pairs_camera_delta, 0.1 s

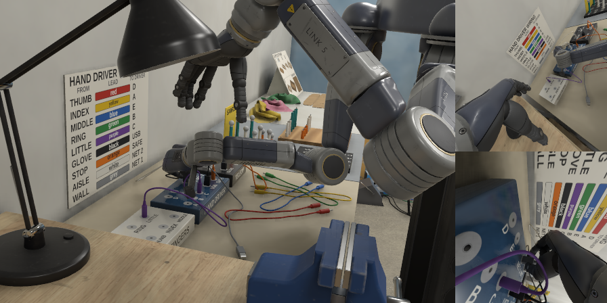R -116 67 1319, 19 38 90, -95 -16 27, 2, tips 12 35 124, 16 59 126, 6 45 63, -10 43 56, -22 41 51. L -18 -73 825, -11 96 26, 70 26 -67, 96, tips 15 12 123, 21 -106 124, 4 -106 125, -13 -107 122, -28 -104 102. Base. Camera 500, 6 -96 -28

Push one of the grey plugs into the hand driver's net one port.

R: position x=+1 y=+9 z=+6 rotation rx=-0.4 ry=+0.3 rz=-0.6 grip=-2 thumb thumb_x=+7 thumb_y=+28 thumb_z=-12 index index_x=+6 index_y=-30 index_z=-15 middle middle_x=+0 middle_y=+0 middle_z=-1 ring ring_x=+0 ring_y=+0 ring_z=+0 little little_x=+0 little_y=+0 little_z=+1 | L: position x=-1 y=+0 z=+1 rotation rx=-0.1 ry=+0.0 rz=+0.0 | base forward=+0 left=+0 turn_left=+0.0
